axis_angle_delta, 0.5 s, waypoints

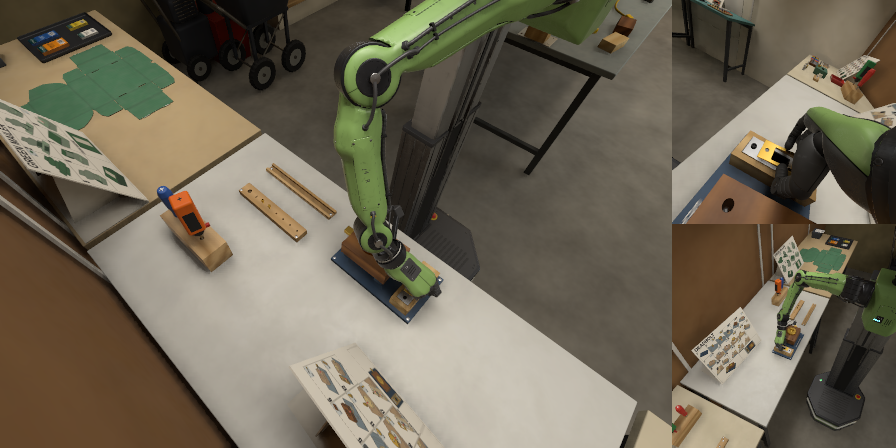R 165 -480 51, 4 19 -98, 100 8 5, 14, tips 17 26 107, 17 66 108, 6 44 65, -11 43 57. Base. Camera 249 -841 806, -38 39 -84, 71 70 1

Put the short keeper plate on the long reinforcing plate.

position: 0.0 0.0 -0.6; gripper: 0.0; thumb: -0.1 0.2 -0.1; index: 0.0 -0.5 -0.2; middle: 0.0 0.0 0.0; ring: 0.0 0.0 0.0
base: 0.0 0.0 0.0
